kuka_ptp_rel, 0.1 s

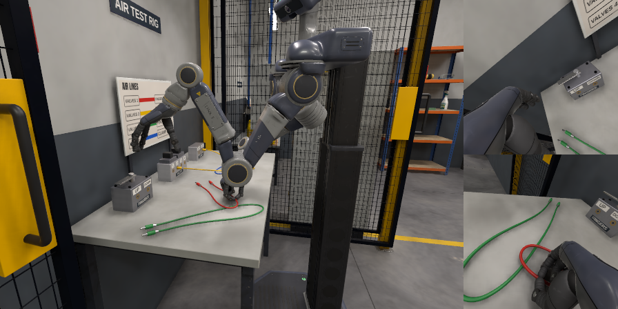R joints -99 71 139 109 -3 -64 -86, 278 55 5, -17 24 -96, 81 59 0, 0, tips 18 38 107, 19 52 109, 7 45 63, -10 42 57, -22 41 51. L joints 6 40 2 111 4 -114 -5, 498 238 262, 0 0 -100, -100 0 0, 96, tips 15 12 123, 21 -106 124, 4 -106 125, -13 -107 122, -28 -104 102. Torso joints 620. Base. Camera 210 941 430, 9 -96 -26, -100 -9 0

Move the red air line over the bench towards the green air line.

R: GRIP(21.1)
R: SET_thumb({thumb_x -2.1, thumb_y -15.0, thumb_z 3.1})
R: SET_index({index_x -2.0, index_y 17.2, index_z 3.1})
R: SET_middle({middle_x 0.0, middle_y 0.0, middle_z 5.4})
R: SET_ring({ring_x 0.0, ring_y 0.0, ring_z 2.4})
R: SET_little({little_x 0.9, little_y -2.2, little_z 3.2})
